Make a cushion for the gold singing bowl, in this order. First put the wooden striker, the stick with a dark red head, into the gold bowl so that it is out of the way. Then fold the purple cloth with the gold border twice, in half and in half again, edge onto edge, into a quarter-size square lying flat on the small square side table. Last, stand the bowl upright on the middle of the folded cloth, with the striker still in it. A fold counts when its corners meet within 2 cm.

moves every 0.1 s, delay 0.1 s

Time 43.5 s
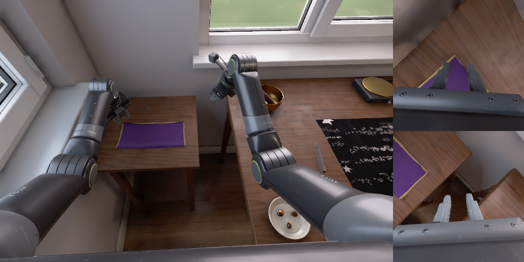C552 R523633395476589539566486574029e554615309 L424663389498598522573487567035e426614303

R544487504495516502500 L501499492499518502500
R546489506496517502500 L501499492499518502500
R547490506496517502500 L501498492498517501500
R547489506495517503500 L501498492498517501503
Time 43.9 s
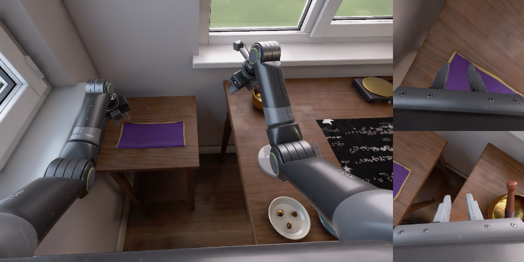C552 R540628397482591538581492558029e564612312 L424663386501598520587490548035e425616301

R547489506495516503500 L501499492498518502500
R547489506496516502500 L501500492498518502500
R547489505496517502500 L501499493499517501500
R547489505496517502500 L500499493499515501500
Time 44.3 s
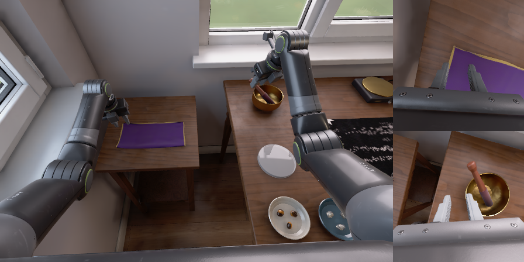C552 R563623401488593535595500533029e580604316 L424663383504599516598493520038e423616300

R544490505496516502500 L500499494499512501500
R540491504496514502500 L500499496499508501500
R530492503497510501500
R519495501498507501500
